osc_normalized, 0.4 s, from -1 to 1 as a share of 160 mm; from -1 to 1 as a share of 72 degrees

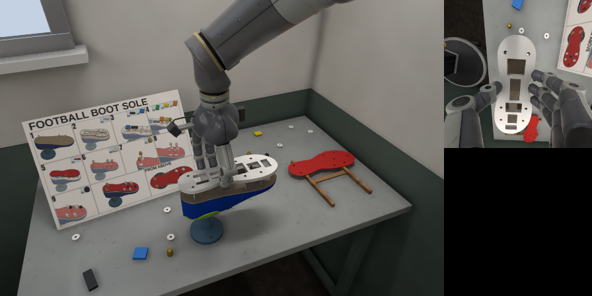R 567 390 200, 0 -1 -100, 94 35 0, 52, tips 0 -44 175, 30 34 178, 0 31 178, -30 39 178. Base. Camera 27 379 656, 81 0 -59, -1 -100 -2

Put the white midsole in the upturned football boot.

[0.002, -0.001, -0.016, 0.000, 0.000, 0.000, 0.52, 0.000, 0.000, 0.000, 0.000, 0.000, 0.000, 0.000, 0.000, 0.000, 0.000, 0.000, 0.000, 0.000, 0.000, 0.000]
